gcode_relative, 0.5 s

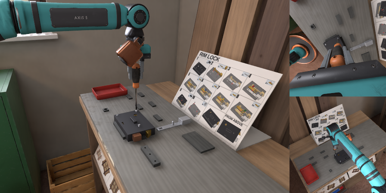R 751 38 212, 0 0 -100, 98 -21 0, 33. Camera 464 -708 478, 37 84 -41, 92 -40 0

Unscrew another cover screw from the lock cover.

G91 G1 X-1.0 Y-0.6 Z-5.1 A0.1 B-0.1 C4.4 S23.2
